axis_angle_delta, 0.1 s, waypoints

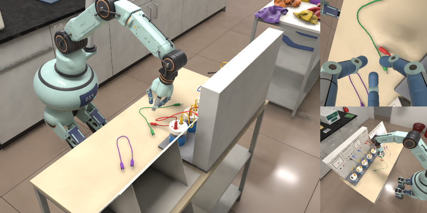R 484 -98 120, -32 1 -95, 93 -19 -32, 24, tips 0 -20 147, 17 10 147, -18 10 146. Base. Camera 1028 -1092 984, -37 70 -61, 88 48 2

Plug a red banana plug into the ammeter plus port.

position: -0.4 -0.3 -4.2; rotation: 0.18 0.80 0.57 9.7; gripper: 2.4; index: 0.0 0.0 0.0; middle: 0.0 0.1 0.0
base: 0.0 0.0 0.0
